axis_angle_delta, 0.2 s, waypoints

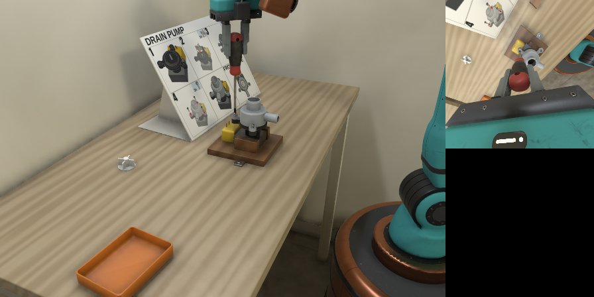R 612 53 258, 0 1 -100, -87 -49 0, 32. Camera 508 1040 526, 12 -87 -48, -99 -13 0

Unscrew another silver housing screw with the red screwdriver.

position: 0.0 0.0 -0.3; rotation: 0.00 0.00 1.00 37.5; gripper: 2.2
